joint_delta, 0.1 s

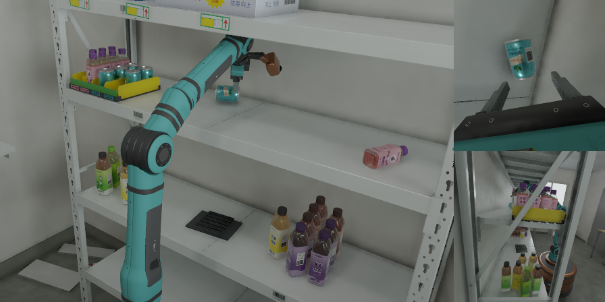R joints 9 -1 69 18 78 63, 718 -32 611, 58 22 -78, 74 27 62, 86. Base. Camera -874 -625 1043, 85 33 -40, 38 -92 5

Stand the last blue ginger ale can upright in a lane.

R491536463487579526500
